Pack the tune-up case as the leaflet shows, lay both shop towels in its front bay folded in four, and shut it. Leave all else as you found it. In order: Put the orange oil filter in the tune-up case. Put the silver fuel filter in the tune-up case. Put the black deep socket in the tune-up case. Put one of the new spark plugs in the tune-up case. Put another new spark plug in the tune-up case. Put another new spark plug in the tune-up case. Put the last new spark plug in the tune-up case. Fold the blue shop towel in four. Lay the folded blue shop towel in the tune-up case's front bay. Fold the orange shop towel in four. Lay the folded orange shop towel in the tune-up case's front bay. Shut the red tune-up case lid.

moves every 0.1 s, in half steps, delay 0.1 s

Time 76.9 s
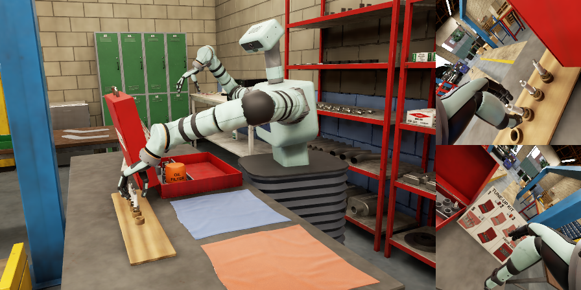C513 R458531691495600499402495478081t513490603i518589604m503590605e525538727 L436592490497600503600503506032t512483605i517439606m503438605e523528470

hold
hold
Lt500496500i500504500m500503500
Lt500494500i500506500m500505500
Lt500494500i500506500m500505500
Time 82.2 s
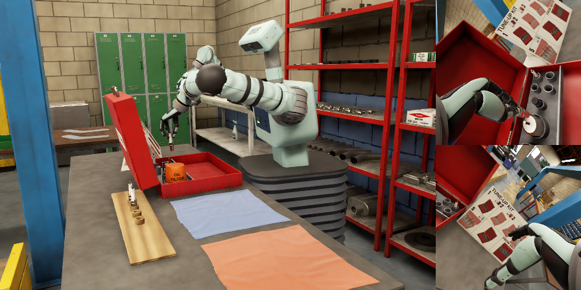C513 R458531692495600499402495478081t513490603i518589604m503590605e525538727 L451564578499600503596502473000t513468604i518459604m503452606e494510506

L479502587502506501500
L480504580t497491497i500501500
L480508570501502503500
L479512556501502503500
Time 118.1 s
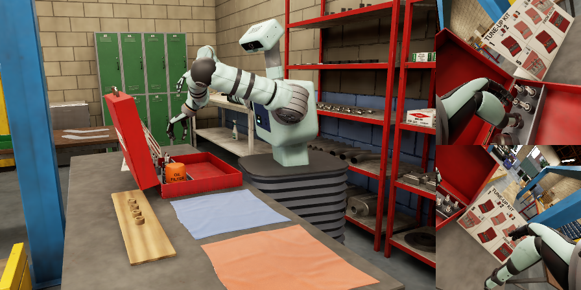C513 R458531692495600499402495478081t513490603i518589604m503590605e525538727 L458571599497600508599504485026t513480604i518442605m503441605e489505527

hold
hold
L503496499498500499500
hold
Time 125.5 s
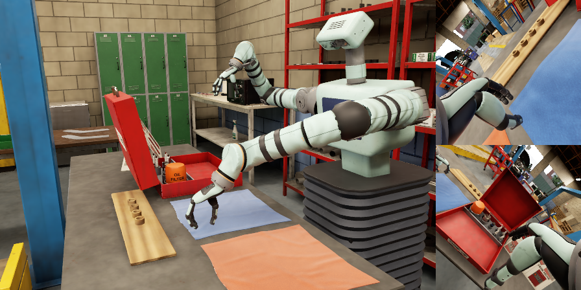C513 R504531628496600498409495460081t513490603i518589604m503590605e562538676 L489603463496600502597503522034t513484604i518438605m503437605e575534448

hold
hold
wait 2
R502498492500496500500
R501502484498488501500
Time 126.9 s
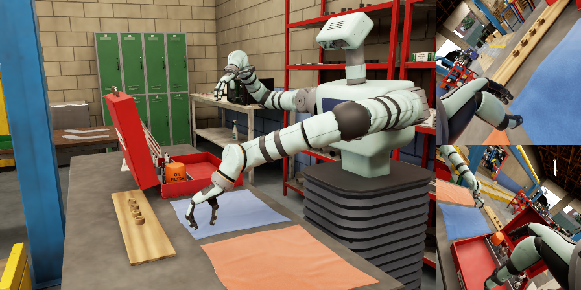C513 R503535600497596472441476423081t513490603i518589604m503590605e558542674 L489603463496600502597503522034t513484604i518438605m503437605e575534448

R528468394437458497500e478526483
R529454396428464490500e474528480
R525438405421472484500e473528478
R511430418418482475500e470530475
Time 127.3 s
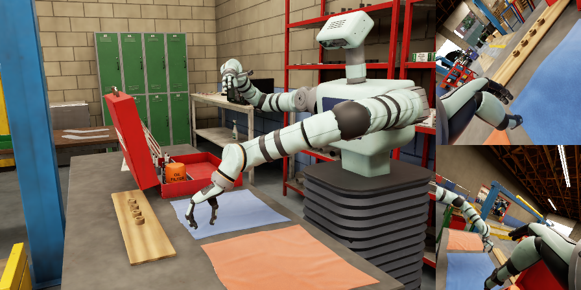C513 R510525574515572433463441428081t513490603i518589604m503590605e553545670 L489603463496600502597503522034t513484604i518438605m503437605e575534448

R491426431419494463500e468528472
R469434441425506450500e467528470
R444454449436518440500e466526467
R423482449450526434500e463522462
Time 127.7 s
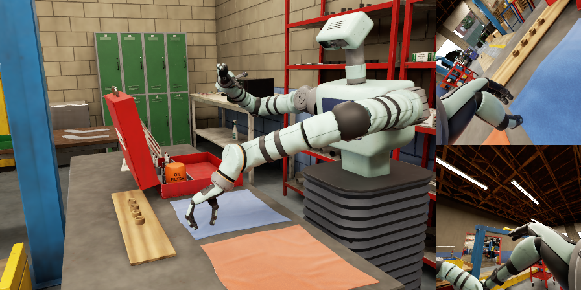C513 R506508558530517406442425468081t513489603i518589604m503590605e546550665 L489603463496600502597503522034t513484604i518438605m503437605e575534448

R413514434470532437500
R420546409498536449500e442496440
R438568389524534465500e437478430
R459590380550526479500e438460426
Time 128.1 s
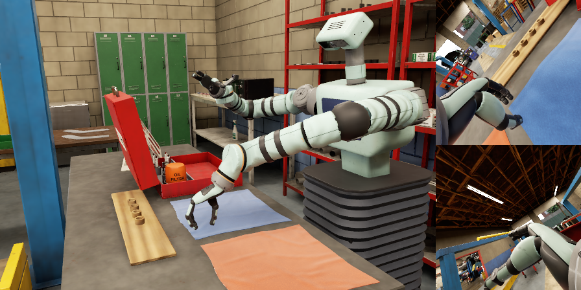C513 R486515542509495401412453495081t513489603i518589604m503590605e536552655 L489603463496600502597503522034t513484604i518438605m503437605e575534448

R482602389566520488500e444446428
R500612411577514493500e453438433
R513614439584508499500
R520608466586502504500
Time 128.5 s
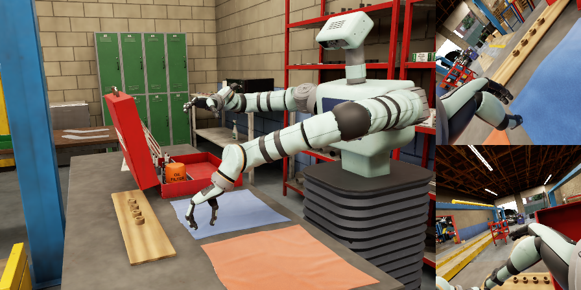C513 R481542521498543410407465486081t513489603i518589604m503590605e524542639 L489603462496600502597503522034t513484604i518438605m503437605e575534448

R519598493588496506500
R519584514583494507500e485430450
R517564528575492507500e492434456
R512548537567492505500e496444462
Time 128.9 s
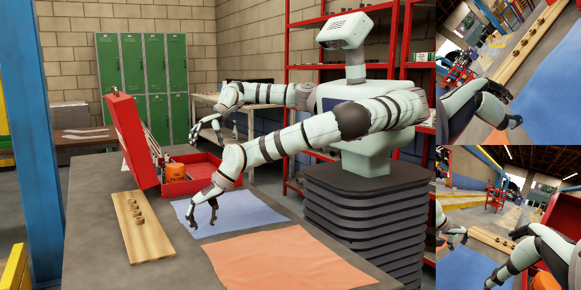C513 R485565524496588452409477465081t513489603i518589604m503590605e519527628 L489603462496600502597503522034t513484604i518438605m503437605e575534448

R509532540557492504500e499454466
R508522538547494503500e499466473
R506512531535496502500e500474477
R503504519523498500500e501482484
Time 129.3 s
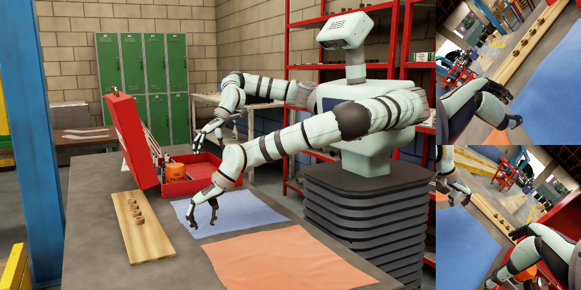C513 R486573534495599490412491453081t513489603i518589604m503590605e519517622 L489603462496600502597503522034t513484604i518438605m503437605e575534448

R502500509513498499500e499490487
R503498503
hold
hold
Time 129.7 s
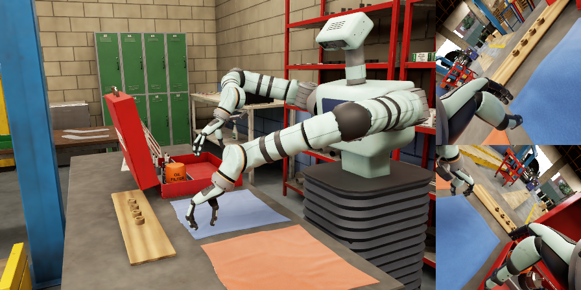C513 R486574536496600498413495452081t513489603i518589604m503590605e519514620 L489603462496600502597503522034t513484604i518438605m503437605e575534448

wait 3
R504496501
R506494502
hold
hold
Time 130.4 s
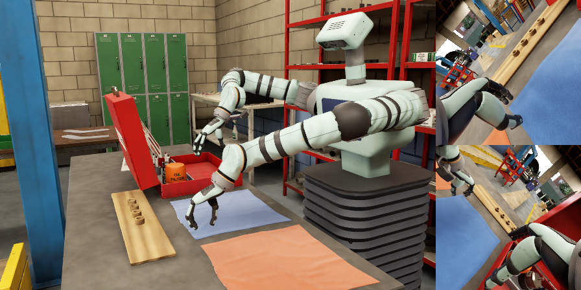C513 R487573536496600498413495452081t513489603i518589604m503590605e519514620 L489603462496600502597503522034t513484604i518438605m503437605e575534448

R495502496t500501500i500499500m500499500 L501498502
R485508494t500506501i500494501m500493500 L501502504
R476516491t500511501i500489501m500488500 L501502504499500502500
R468524489t500515501i500486501m500488500 L501502502499500504500
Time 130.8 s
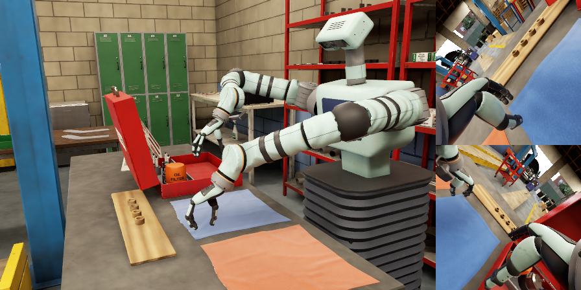C513 R485574535496600498413495452081t513491604i518587605m503588605e519515619 L489603463496600502597503522034t513484604i518438605m503437605e574534448

R463530485499500502500t500513500i500488500m500488500 L501502502
R459536482t500512500i500489500m500488500 L501502502499500502500
R457540482499500504500t500512500i500489500m500488500 L503502503
R458542486t500506500i500495500m500495500 L504502501499500502500
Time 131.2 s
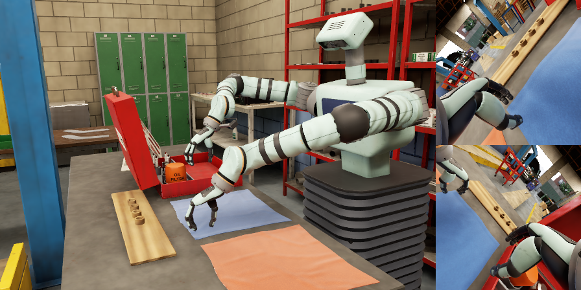C513 R476582532496600498413495452052t513507604i518571605m504572605e517521614 L488604463494600501597505522034t513484604i518438605m503437605e574535448

R464540488t500504500i500495500m500495500 L502502501
R468538489497500503500m500499500 L502502501
R471534492t500510498i500492498m500496499 L504500501
R476530491t499500500i500499500m500499500 L504500501e496498507
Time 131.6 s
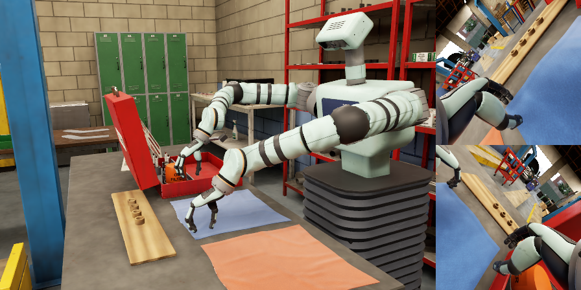C513 R467591529494600497413494452038t513514605i518564606m504565605e515528609 L488606463493600501597506522034t513484604i518438605m503437605e574536448

R477528492t500508499i500494499m500496499
R479530494t500497501i500503501m500499501 L502498501
R481532495499500504500 L504502501
R485532496m500501500
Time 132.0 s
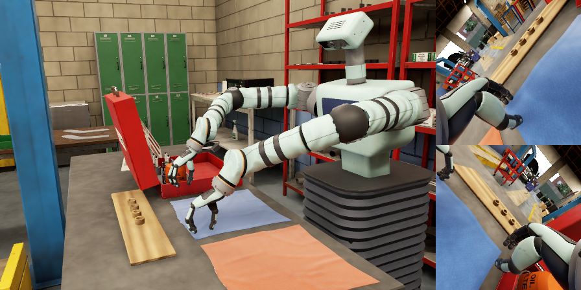C513 R461599527494600497413493452028t513520604i518559605m504562605e515534605 L488606463493600501597506522034t513484604i518438605m503437605e574535449

R490528497 L504500501
R496524499
R500518500 L503500503
R502510501
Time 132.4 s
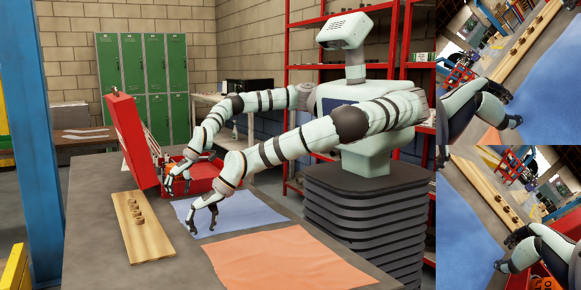C513 R458606526493600497413492452034t513516605i518563606m504563605e515539602 L488607463493600501597506522034t513484604i518438605m503437605e574536449

R504508501 L502500501
R504510501 L502500501
R501510502 L502500501
R501508502 L504500501
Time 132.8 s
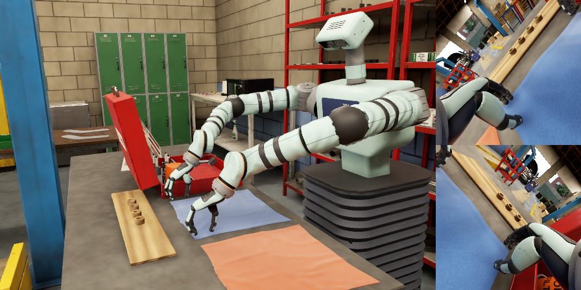C513 R458609526493600497413492452034t513516605i518563606m504563605e516541602 L488608463493600501597506522034t513484604i518438605m503437605e574536449

R504508501 L503500503
R504508501
L504500501
hold
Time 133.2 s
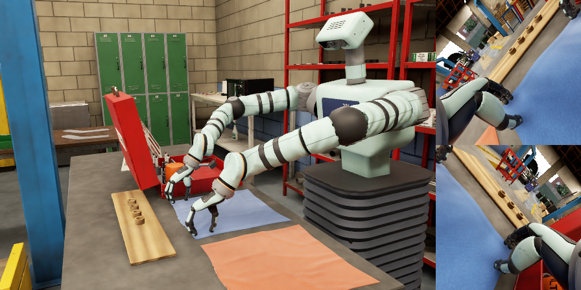C513 R458612526493600497413492452034t513516605i518563606m504563605e516542601 L488608464493600501597506522033t512484604i518438605m503437605e574537449

R502500501
hold
Rt500504500i500496500m500498501 Lt500498501i500503500m501503500
Rt500506500i500494500m500496501 Lt500496501i500506500m501506500
Ri500494500m500495500
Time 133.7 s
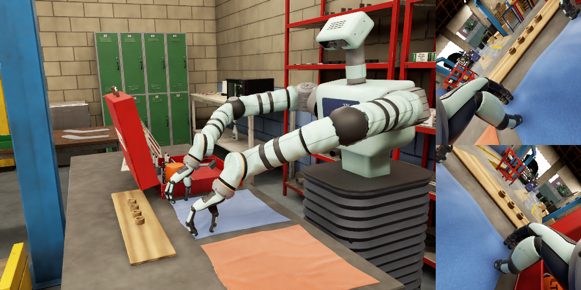C513 R458612526493600497413492452032t512517605i518561606m504562605e516543601 L489608464493600501597506522031t512483604i518439606m503439605e574537449

Rt500506500i500494500m500494500 Lt500494500i500506500m500506500
Rt500505500i500494500m500494500 Lt500493500i500506500m500506500
Rt500505500i500494500m500495500 Li500506500m500506500
Rt500505500i500494500m500494500 Lt501494500i500506500m500506500
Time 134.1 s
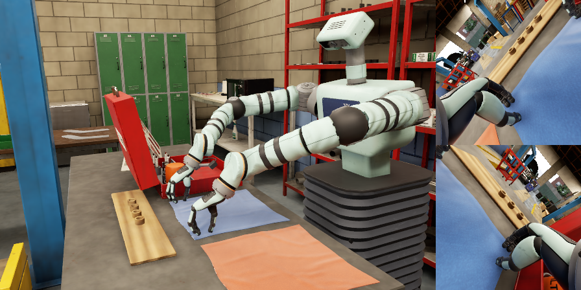C513 R459612526493600497413492452019t512523605i518553606m504555606e516543601 L489608464494600501597506522019t512478605i518447606m504446606e574537449

Rt500506500i500494500m500494500 Lt501493500i500506500m500506500
Rt500506500i500493500m500494500 Lt501493500i500506500m500506500
Rt501506500i500493500m500494500 Lt500493499i500507499m500506499
Rt501507500i500493499m500494500 Lt500492499i500507499m500506499
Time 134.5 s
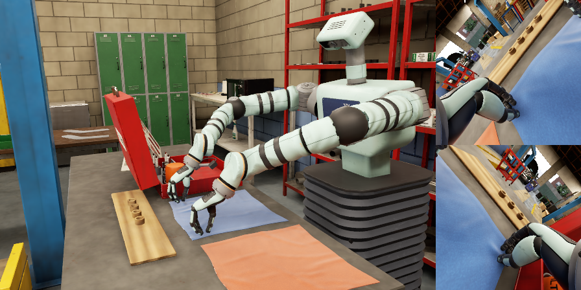C513 R459612526493600497413492452007t512528605i518546606m504548606e516543601 L489608464494600501597506522006t513472605i518454606m504453606e574537449

Rt500507499i500493498m500494499 Lt500493500i500506499m500505500
Rt500507499m500494499 Lt500495500i500505499m500505500
Rt500507500m500494500 Lt500494500m500505500
Lt500493499i499503499m500501500
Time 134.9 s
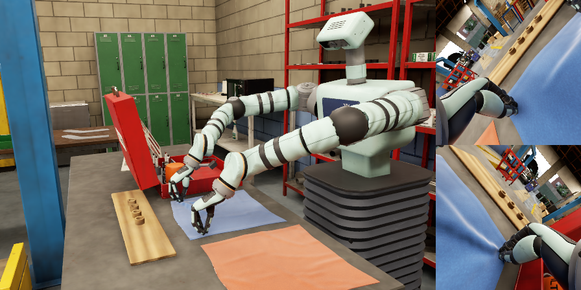C513 R458612526493600497413492452000t512533605i518540605m504542606e516543601 L489608464493600501597506522000t512467606i519459605m504459606e574537449

Rt501507499i499500500m500498499 Lt501490497i499505498m500502499
Rt501511497i499495498m500496498 Lt501484495i498509496m500505497
Rt502515495i499492496m500494497
Rt502515495i499490496
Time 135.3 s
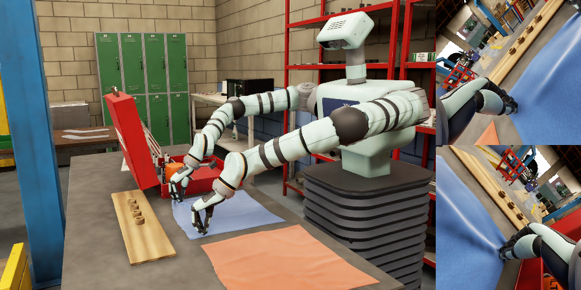C513 R458611526492600497413492452000t512535606i518541605m503541606e516543601 L489608464493600501597506522000t512464605i518460605m503460606e574537449

Lm501505498
hold
hold
hold
R503494503t503515495i498491496m501495498 L504494501t502484495i498510496m500505498
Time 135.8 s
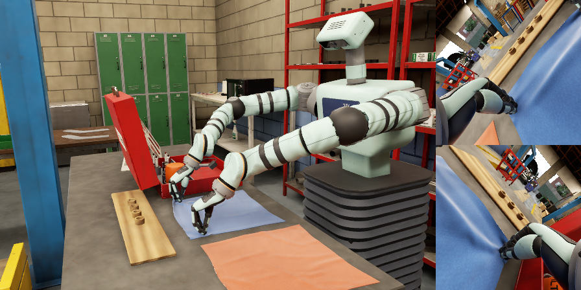C513 R458612526492600497413492452000t511538605i518540605m502539605e516543601 L488608464493600501597506522000t511463605i518459605m504461605e574537449

R505490504t504521491i498487493m502493496e500490500 L506488502t503478491i497514493m500507496
R505484504t505523491i498485493 L506484502t503476490i498516492
R506480502t505522491m502493496 L506482502
R508482502t505521491 L508482502
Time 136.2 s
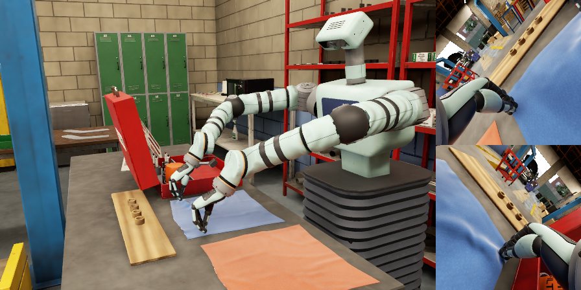C513 R459610526492600497413492452000t510540604i518540605m502539606e516541602 L489606464493600501597506522000t511461605i518460605m503462605e574536448

R507484504 L508482502m502507496
R505484504t504521490 L506484502t502503500i500498501m501497500
R506484502m501492495 L505484504
R506484502t502497500i500503501m500503499 L505484504t502502500
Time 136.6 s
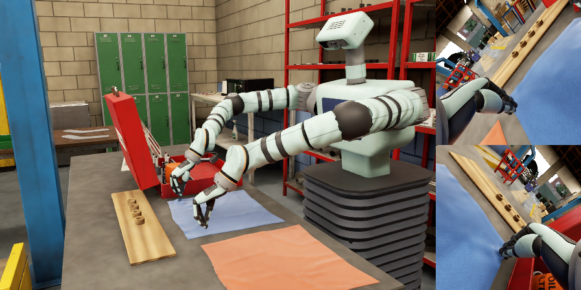C513 R460607527492600497413492452000t511540604i518539604m503539606e515539603 L490603464493600501597506522000t511462605i518458606m502460606e575533447

R506484502 L506484502t501498499i500503499
R504488501 Lt501493498i499506498m500501499
Rt502502499i499497499m500499499 Lt501492498i499506498m500502499
Rt502507498i499493498m500497499
